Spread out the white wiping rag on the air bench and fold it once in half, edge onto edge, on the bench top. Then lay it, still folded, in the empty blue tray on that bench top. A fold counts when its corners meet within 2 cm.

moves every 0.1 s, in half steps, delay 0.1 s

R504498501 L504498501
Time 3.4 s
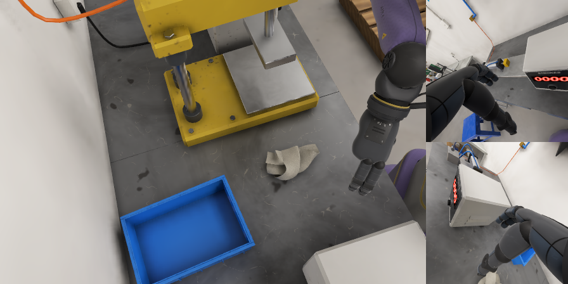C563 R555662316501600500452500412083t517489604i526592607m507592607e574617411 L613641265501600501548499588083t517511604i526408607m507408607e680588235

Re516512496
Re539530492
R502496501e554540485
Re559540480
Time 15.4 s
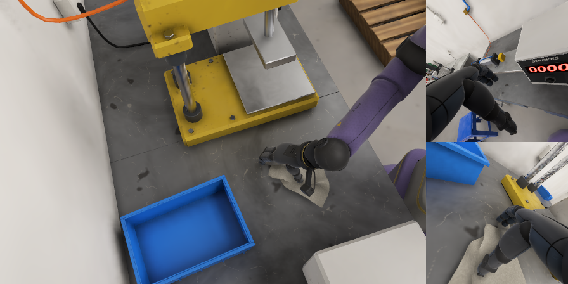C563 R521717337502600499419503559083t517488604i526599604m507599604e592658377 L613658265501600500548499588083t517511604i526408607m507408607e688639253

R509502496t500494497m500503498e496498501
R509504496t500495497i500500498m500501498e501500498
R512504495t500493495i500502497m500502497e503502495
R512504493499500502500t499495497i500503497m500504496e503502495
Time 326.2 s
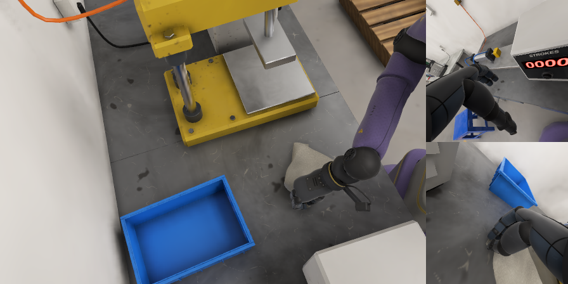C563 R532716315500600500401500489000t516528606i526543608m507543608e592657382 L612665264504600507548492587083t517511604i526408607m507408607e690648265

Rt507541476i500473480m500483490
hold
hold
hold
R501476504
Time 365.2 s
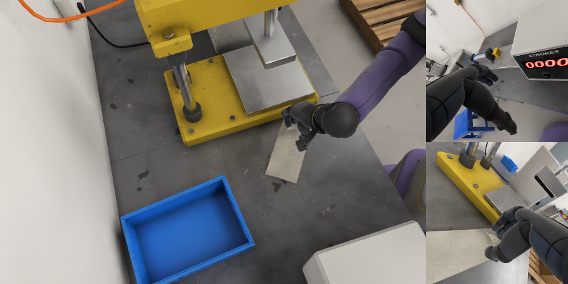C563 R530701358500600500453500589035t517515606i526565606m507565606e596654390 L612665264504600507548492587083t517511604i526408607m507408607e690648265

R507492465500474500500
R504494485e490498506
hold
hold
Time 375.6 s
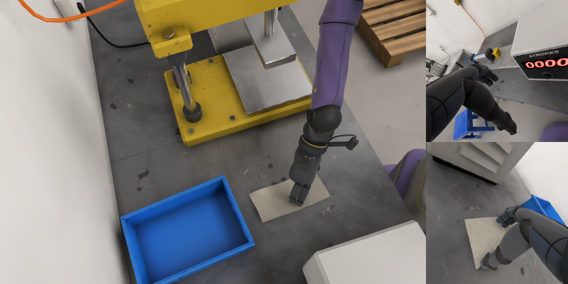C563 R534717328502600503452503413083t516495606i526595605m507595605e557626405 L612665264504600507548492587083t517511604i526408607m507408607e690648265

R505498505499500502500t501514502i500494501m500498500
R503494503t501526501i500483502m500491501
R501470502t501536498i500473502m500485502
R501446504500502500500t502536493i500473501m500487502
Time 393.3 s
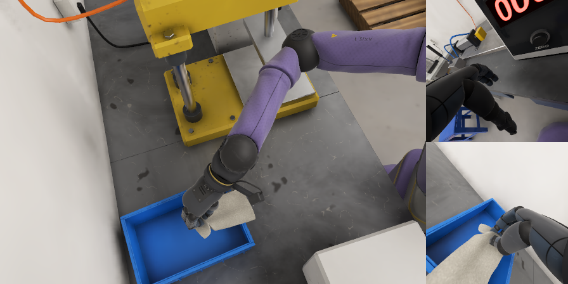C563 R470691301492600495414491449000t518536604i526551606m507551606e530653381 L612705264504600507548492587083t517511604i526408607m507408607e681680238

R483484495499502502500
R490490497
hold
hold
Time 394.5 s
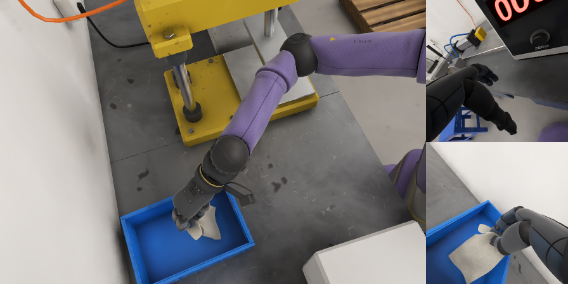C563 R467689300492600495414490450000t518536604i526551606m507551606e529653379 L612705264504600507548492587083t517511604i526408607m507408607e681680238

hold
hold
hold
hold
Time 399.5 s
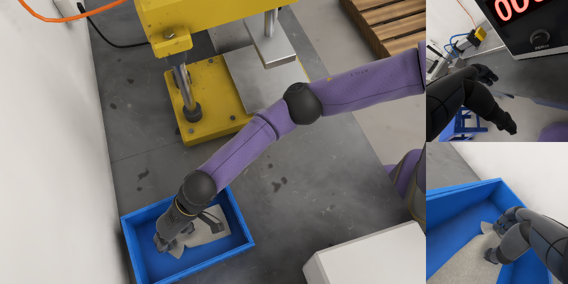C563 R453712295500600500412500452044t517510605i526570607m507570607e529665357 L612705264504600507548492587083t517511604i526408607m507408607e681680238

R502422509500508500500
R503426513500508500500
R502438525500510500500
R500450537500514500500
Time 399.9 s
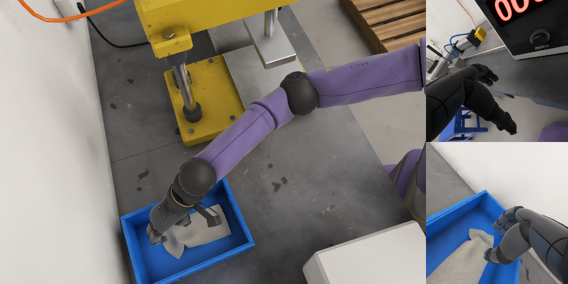C563 R453697298500600500409500458044t517510605i526570607m507570607e527659361 L612705264504600507548492587083t517511604i526408607m507408607e681680238

R500460548500514500500
R500464548500514500500
R501478529
R501492511
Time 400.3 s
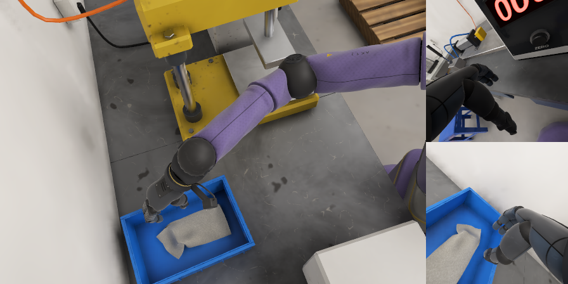C563 R452691306500600500406500467044t517510605i526570607m507570607e527655368 L613705264504600507548492587083t517511604i526408607m507408607e681680238

R503498503500500500500
hold
hold
R516502477499494502500t500495500i500505500m500505500
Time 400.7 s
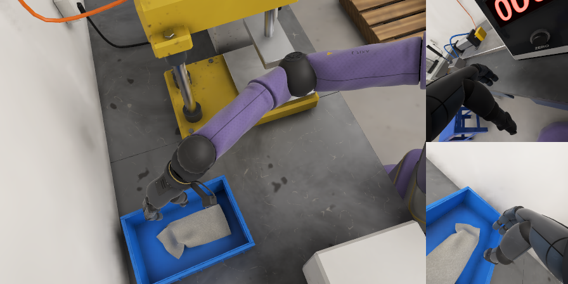C563 R452691307500600500406500467044t517510605i526570607m507570607e527655368 L612705264504600507548492587083t517511604i526408607m507408607e681680238

R531510454499488502500t500483500i500517500m500517500
R537516446498484501500t500481499i500519500m500519500
R536522451498484501500
R525540467
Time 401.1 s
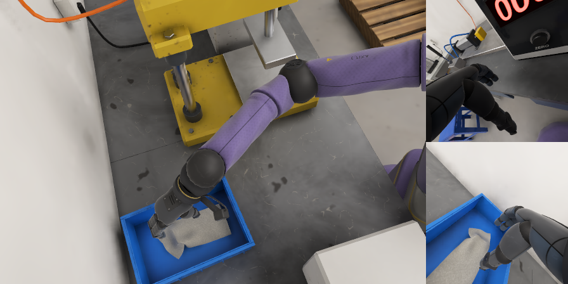C563 R459695296499600499410499457080t516493605i526588607m507588607e528659365 L612705264504600507548492587083t517511604i526408607m507408607e681680238

R512554485500498500500
R507564496
R504560501
R502548501
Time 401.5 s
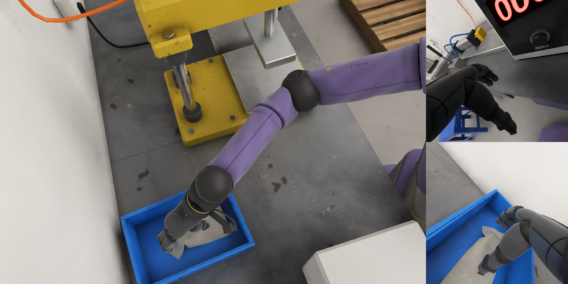C563 R460709294499600499410499456083t516491605i526590607m507590607e530665363 L612705264504600507548492587083t517511604i526408607m507408607e681680238

R502534501
R504528501
R504524501
R502512501
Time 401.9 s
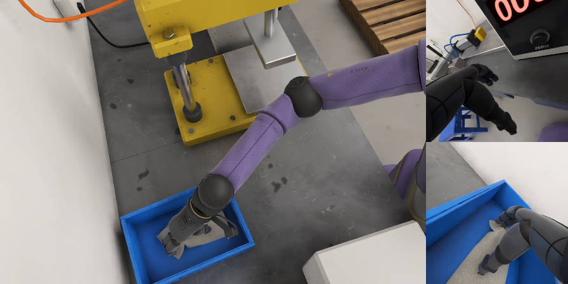C563 R460716294499600499410499456083t516491605i526590607m507590607e531668361 L612705264504600507548492587083t517511604i526408607m507408607e681680238

hold
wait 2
R504502501
R504504501499500502500t501498499i500503499m500503499e498498499
R501504502i500504499m500504499
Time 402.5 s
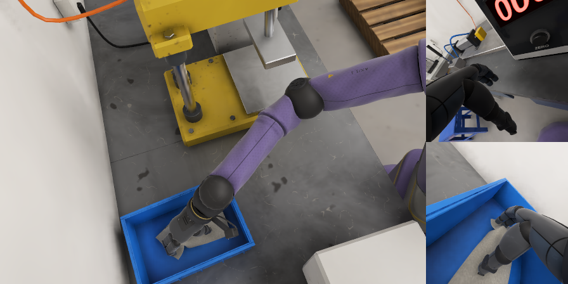C563 R460716293499600499410498456083t516490604i526590607m507590607e531668362 L613705264504600507548492587083t517511604i526408607m507408607e681680238

R499506502t501498500i500505499m500505499
R500506500501502498500t501496498i500505498m500505498
R500506500t500494496i500507496m500507496
R500508500500504500500t501494496i500506496m500506496
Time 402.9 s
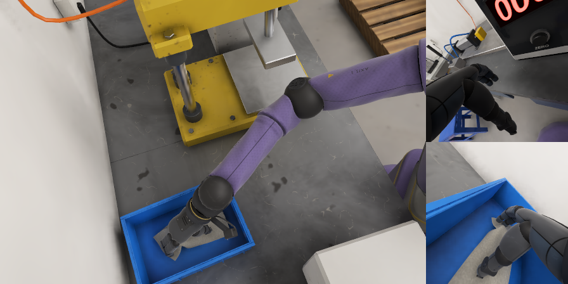C563 R459717293499600499410498457083t517486603i526596605m507596605e531668360 L613705264504600507548492587083t517511604i526408607m507408607e681680238

R500506500t501494496i500507495m500507495
R499506502502502501500t501494497i500505497m500505497
R499506502502502501500t500493496i500506496m500506496
R500506500500502500500t500495496i500502499
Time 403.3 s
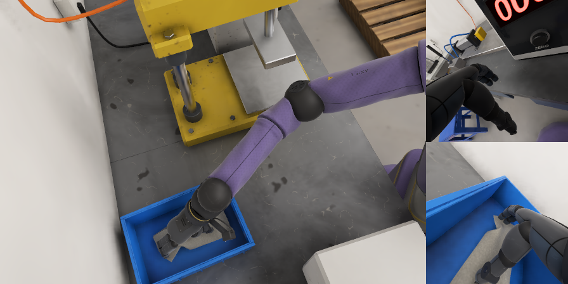C563 R458718293499600499409498459083t518478598i526604600m507604600e531668359 L612705264504600507548492587083t517511604i526408607m507408607e681680238

R500506500500502500500t499494495i500503498m500506496
R499504502500502500500i500502498m500505496
R499504502500502500500t500498498i500499500m500501499
R500502500t500508505i500491504m500495503
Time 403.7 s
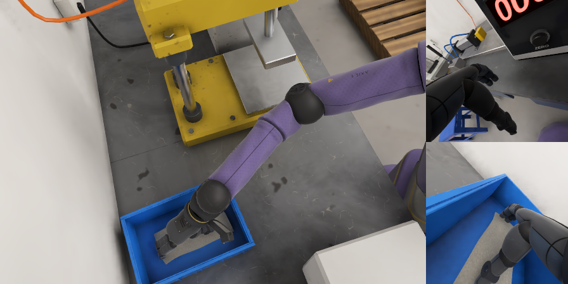C563 R457719293499600499408498460083t517471593i526608596m507608596e531669358 L613705264504600507548492587083t517511604i526408607m507408607e681680238

R502498501t500520511i500481507m500489505
R503484503t501532514i500472507m500485506
R503466503502502499500t502529511
R501440502t501520506i500486502
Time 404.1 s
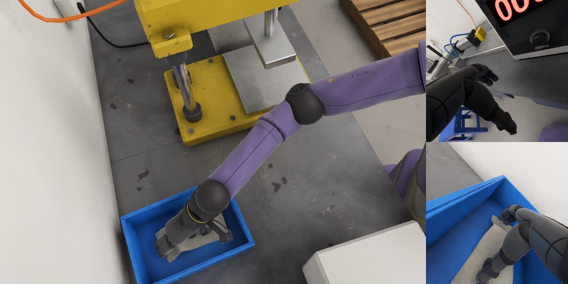C563 R457717293499600499408499460083t517490603i526591603m507591603e530667358 L613705264504600507548492587083t517511604i526408607m507408607e681680238

R503416503t500482493i500511499m500511499
R504406507t499473489i500519494m500519494 L504496501500500500500
R501410513t499480493i500500501m500500501
R495430534498506499500t500504503i500492505m500492505 L502498501
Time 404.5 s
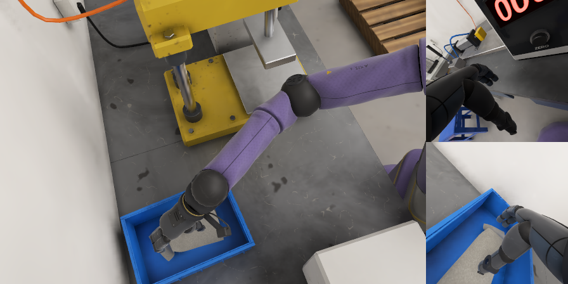C563 R457700294499600499408499461083t517481599i526600601m507600601e528661361 L613704264504600507548492587083t517511604i526408607m507408607e681680238

R490454560501512498500t500509505i500491505m500491505
R489468574501512498500i500493503m500493503
R490474570501512498500t500511503i500487501m500487501
R495484544t500512502
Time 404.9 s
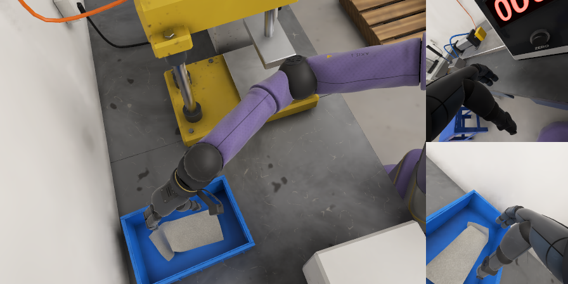C563 R454691306500600499405500468083t517488603i526588606m507588606e527654371 L612705264504600507548492587083t517511604i526408607m507408607e681680238

Rt500509502i500496500m500496500
R502496501i500497500m500497500
Rt500504501m500499500
Rt500517501i500488499m500494500
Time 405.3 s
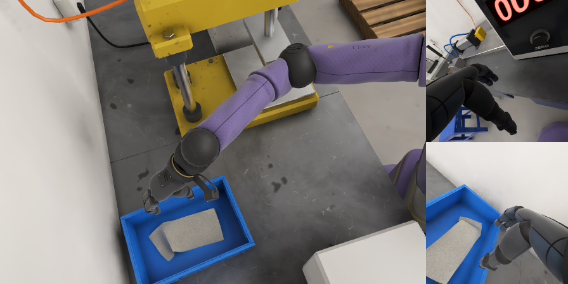C563 R454690310500600500405500470066t517498606i526579607m507579607e527654372 L612705264504600507548492587083t517511604i526408607m507408607e681680238

Rt500503500i500499500m500499500
R504498499t500491499i500510500m500510500
R504504476499500502500t500485499i500513500m500513500
R505512452499498504500
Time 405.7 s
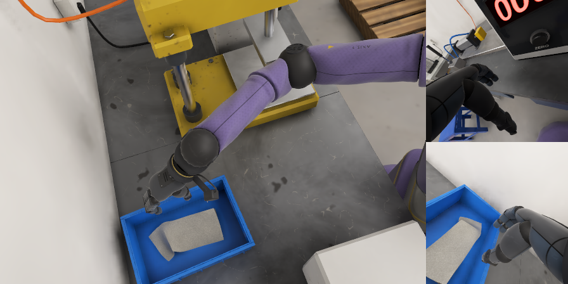C563 R454690309500600500405500470067t517499606i526582607m507582607e527655371 L612705264504600507548492587083t517511604i526408607m507408607e681680238

R505514441499496504500
R505516443499496504500
R504528453499498504500
R505540464499498504500
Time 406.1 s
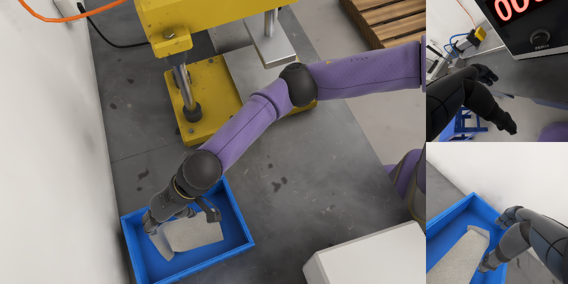C563 R454694297498600499405497468079t517493605i526587607m507587607e527660360 L612705264504600507548492587083t517511604i526408607m507408607e681680238

R505550481
R503556495
R501554502
R503548503
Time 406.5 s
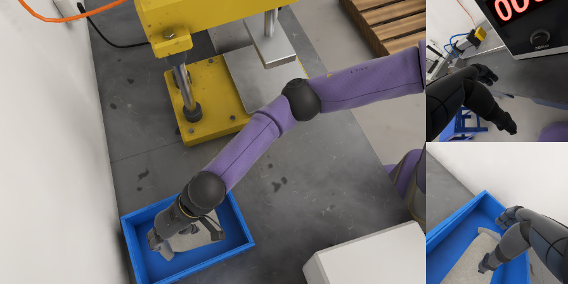C563 R454706293497600499406496467079t517493605i526587607m507587607e529665357 L612705264504600507548492587083t517511604i526408607m507408607e681680238

R504536501
R504528501
R502524501
R502522501
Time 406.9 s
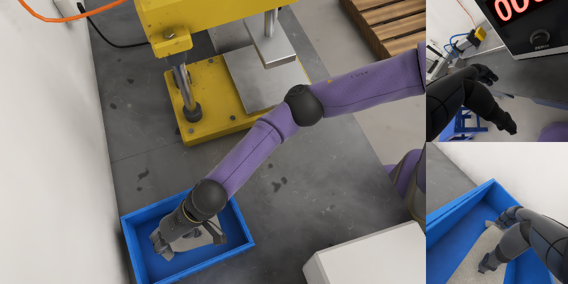C563 R454715293497600499406496467079t517493605i526587607m507587607e531668355 L612705264504600507548492587083t517511604i526408607m507408607e681680238

R504512501
hold
hold
hold
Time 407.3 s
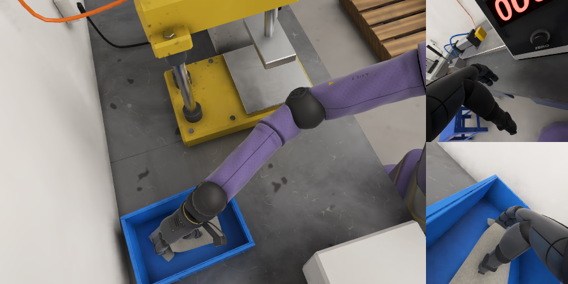C563 R454716293497600498406496467080t516492605i526587607m507587607e531668355 L613705264504600507548492587083t517511604i526408607m507408607e681680238

R504508501501500498500t501499500i500503500m500503500
R505508503
R509508504t501496499i500505499m500505499
R511508505t501496499i500505499m500505499
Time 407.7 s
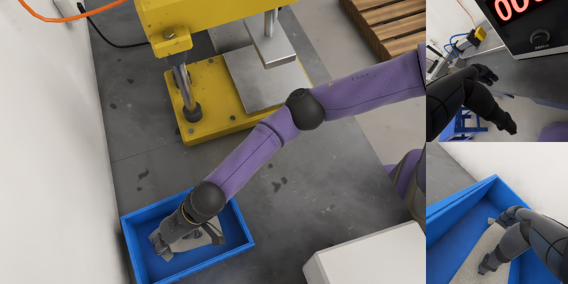C563 R454716293498600498406498467083t517490605i526590607m507590607e531668354 L612705264504600507548492587083t517511604i526408607m507408607e681680238

R511508505t501495498i500507498m500507498
R511508505t501495497i500506497m500506497
R511510505502500501500t501493496i500507496m500507496
R512510503t501494496i500505497m500505497
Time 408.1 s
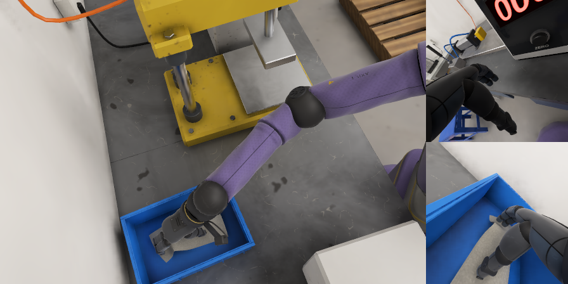C563 R455717293498600499406498467083t517484602i526597604m507597604e531669356 L612705264504600507548492587083t517511604i526408607m507408607e681680238

R512508503t501495496i500506496m500506496
R511508505t501496496
R509508504t500493495i500506495m500506495
R509508504
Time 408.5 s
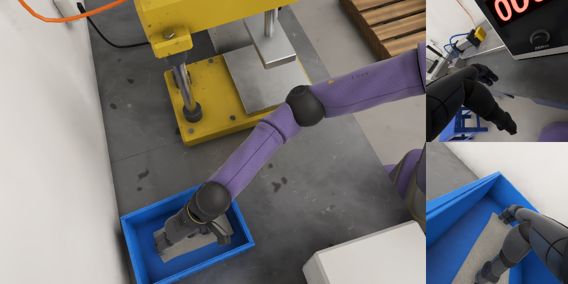C563 R457718294498600499406498467083t517478597i526604600m507604600e531669357 L612705264504600507548492587083t517511604i526408607m507408607e681680238

R510506503i500502498m500502498
R508502502t501507505i500494503m500496502
R505498503t501520510i500483506m500490504
R505484503t502534513i500474506m500486505e494490507
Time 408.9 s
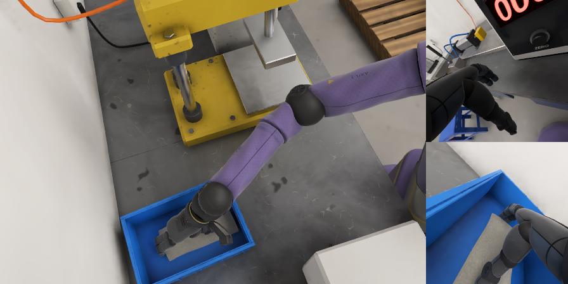C563 R457719294498600499406498467083t516473595i526604598m507604598e531669358 L612705264504600507548492587083t517511604i526408607m507408607e681680238

R503464503t502537511i500474504m500488503
R502442501t502529506i500482502
R502420501t500517502i500479504m500491505
R503408505t498472492i500519496m500519496
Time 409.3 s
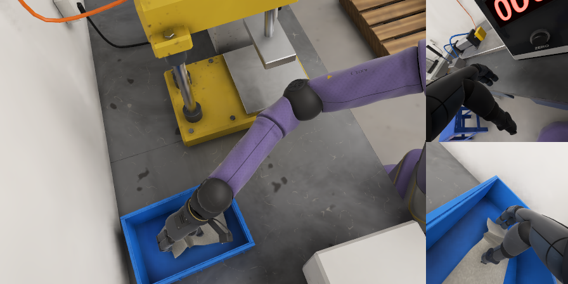C563 R458710294498600500405498467057t518511607i526584604m507584604e529665361 L612705264504600507548492587083t517511604i526408607m507408607e681680238

R501410513t499467492i500505501m500504501
R496430532500502500500t499483498i500495501m500495501
R490452555501504498500i500495503m500495503
R486466569501504496500i500492501m500492501
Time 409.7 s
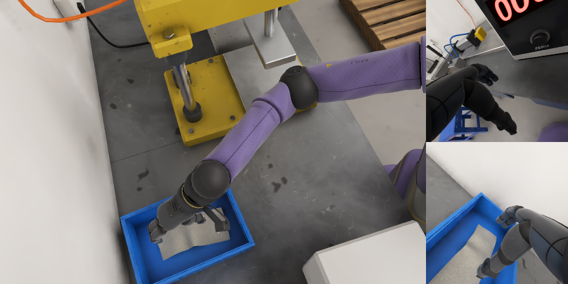C563 R457694299498600500405498468082t517487603i526584606m507584606e527658367 L612705264504600507548492587083t517511604i526408607m507408607e681680238

R487472567501504496500t500511502i500495500m500495500
R493482542t500510502i500495500m500495500
R500492515i500497500m500497500
Rt500505500
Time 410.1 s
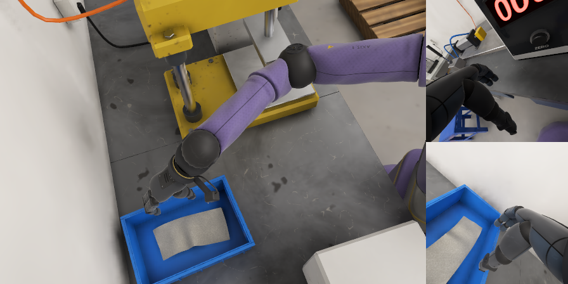C563 R454690310500600500404500470066t517497606i526579607m507579607e527653373 L612705264504600507548492587083t517511604i526408607m507408607e681680238

hold
Rt500503500
R506490500i500497500m500499500
R515466490t500497500i500501500m500502500
R525438478t500491500i500509501m500509501
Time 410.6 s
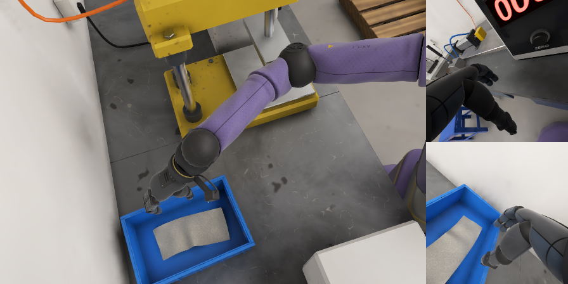C563 R454689309500600500404500471060t517502606i526577606m507577606e527653372 L612705264504600507548492587083t517511604i526408607m507408607e681680238

R530426473t500488498i500514500m500514500
R532424471
R532424471498500499500
R529430475i500503500m500503500
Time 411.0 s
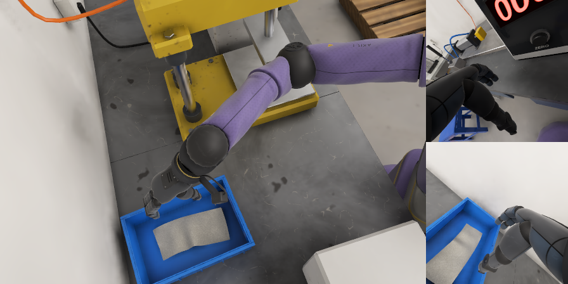C563 R460673303500600500404500470083t516491604i526590607m507590607e525650369 L612705264504600507548492587083t517511604i526408607m507408607e681680238

R519456484
R509482496
hold
hold
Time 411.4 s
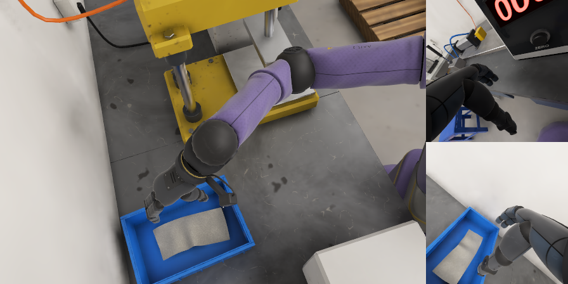C563 R463666300500600500404500470083t516489604i526592607m507592607e525649367 L612705264504600507548492587083t517511604i526408607m507408607e681680238

hold
hold
hold
hold
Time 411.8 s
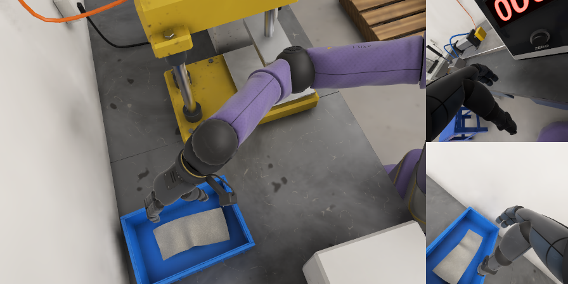C563 R463666300500600500404500470083t516489604i526592607m507592607e525649367 L612705264504600507548492587083t517511604i526408607m507408607e681680238

hold
hold
hold
hold
